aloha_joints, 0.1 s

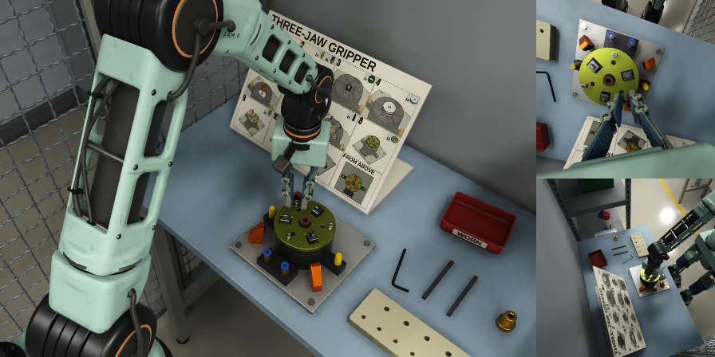R joints -15 28 -8 109 5 43 153, 487 70 106, 0 0 -100, -53 85 0, 16. Torso joints 405. Base. Camera -28 -317 867, 50 45 -74, 67 -74 1
[-0.267, 0.495, -0.140, 1.907, 0.094, 0.745, 2.662, 0.12, 0.405, 0.000, 0.000, 0.000]

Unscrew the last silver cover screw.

[-0.266, 0.496, -0.140, 1.907, 0.095, 0.744, 2.662, 0.05, 0.405, 0.000, 0.000, 0.000]
